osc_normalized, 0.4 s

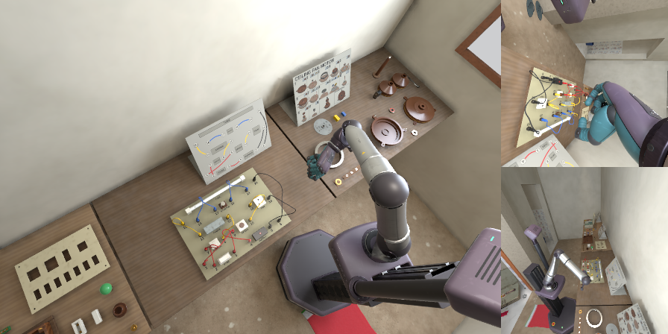R 436 188 305, 27 66 -71, -93 37 0, 15, tips 17 26 106, 17 68 107, 7 44 74, -10 40 66, -21 39 59. Base. Camera 116 640 1323, 35 -21 -91, -32 -94 9

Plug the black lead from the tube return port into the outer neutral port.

done
